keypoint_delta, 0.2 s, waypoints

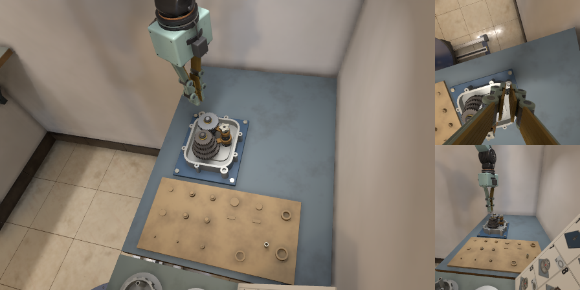R -120 603 550, 0 100 -2, 62 2 79, 8. Camera 733, -8 84 53, 100 10 0

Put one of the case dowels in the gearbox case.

R500526499505500511495500498
